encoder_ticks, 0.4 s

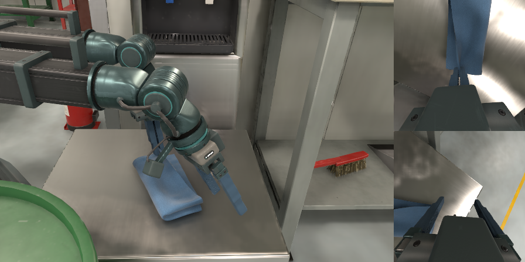R joints 59 79 81 7 -63 -45, 419 -730 505, 33 -33 -89, -30 -92 24, 76. L joints -59 169 172 -1 -82 -46, 458 -493 480, 9 -11 -99, -96 25 -12, 3. Torso joints 228. Camera 56 -971 909, 64 57 -52, 68 -74 3
2717,79,81,2127,1331,1531,76,1380,169,172,2035,1121,1523,3,228

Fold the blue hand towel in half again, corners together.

2717,79,81,2127,1332,1531,76,1382,172,175,2035,1121,1519,5,228
